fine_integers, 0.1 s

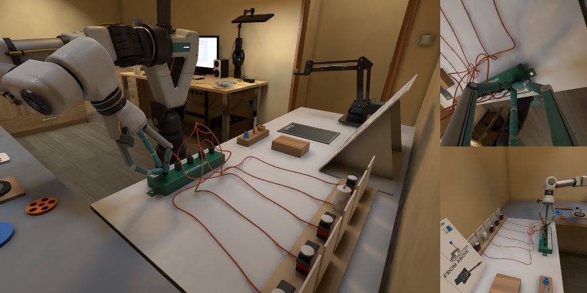R 371 -328 59, 0 46 -89, -87 -44 -23, 6, tips 0 -12 197, 2 1 197, -11 7 198. Camera 822 -641 358, -58 71 -40, 77 64 1
37073,-32771,5899,-23422,13532,3260,556,0,-1246,19742,204,51,19703,-1090,704,19819

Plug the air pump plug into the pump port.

37108,-32697,5153,-23558,13632,3239,1700,-100,1077,18772,-696,-449,19403,1490,-1872,18153
